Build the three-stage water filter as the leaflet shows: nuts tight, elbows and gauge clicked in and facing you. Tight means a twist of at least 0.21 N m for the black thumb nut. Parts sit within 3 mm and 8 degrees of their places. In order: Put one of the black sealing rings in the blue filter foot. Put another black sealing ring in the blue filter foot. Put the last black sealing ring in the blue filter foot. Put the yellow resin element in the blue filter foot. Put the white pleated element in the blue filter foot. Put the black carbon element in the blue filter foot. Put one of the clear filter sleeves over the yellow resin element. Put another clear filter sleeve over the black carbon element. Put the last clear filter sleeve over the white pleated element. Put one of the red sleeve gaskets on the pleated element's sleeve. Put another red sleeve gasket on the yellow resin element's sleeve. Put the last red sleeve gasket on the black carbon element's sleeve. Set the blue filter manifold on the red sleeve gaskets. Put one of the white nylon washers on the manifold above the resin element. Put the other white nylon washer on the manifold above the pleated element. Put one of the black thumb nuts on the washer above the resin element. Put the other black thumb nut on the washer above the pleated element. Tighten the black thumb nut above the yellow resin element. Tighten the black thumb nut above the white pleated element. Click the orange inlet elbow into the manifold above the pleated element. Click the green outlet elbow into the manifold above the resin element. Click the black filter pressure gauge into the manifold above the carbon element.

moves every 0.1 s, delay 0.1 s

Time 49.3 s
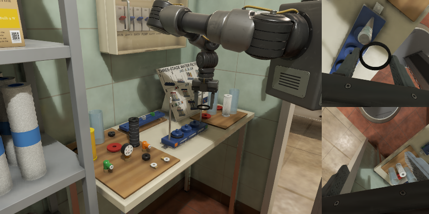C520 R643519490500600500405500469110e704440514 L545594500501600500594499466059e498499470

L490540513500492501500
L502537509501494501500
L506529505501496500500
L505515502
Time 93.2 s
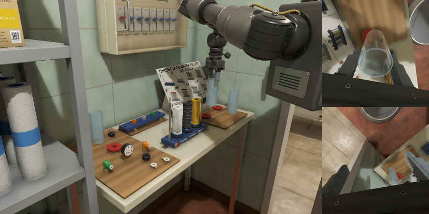C520 R643519490500600500405500469110e704441513 L566572532500600501529501404056e526479488

L492475451
L492474450e478470471
L491474451e481468469
L489473453e479473467
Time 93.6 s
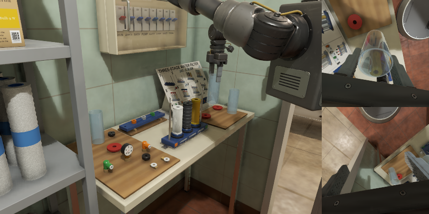C520 R643519491500600500405500469110e704440513 L563561513500600501529501404056e516468476

L480475463e475483466
L469479477e475488466
L459486494
L456494507
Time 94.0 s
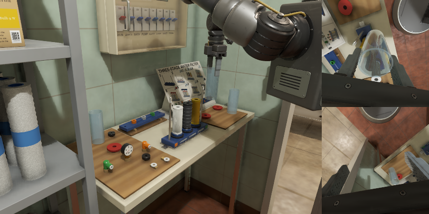C520 R644519490500600500405500469110e704441513 L553552500500600500529500404056e506463463

L467503511
L481509509
L493507505
hold
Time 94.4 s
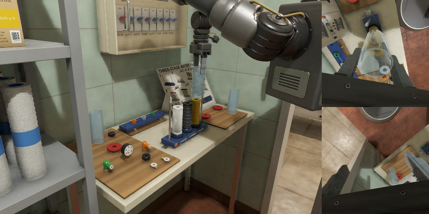C520 R643519491500600500405500469110e704440513 L541553504500600499529499404056e502466461

hold
L500500499
hold
L500501500
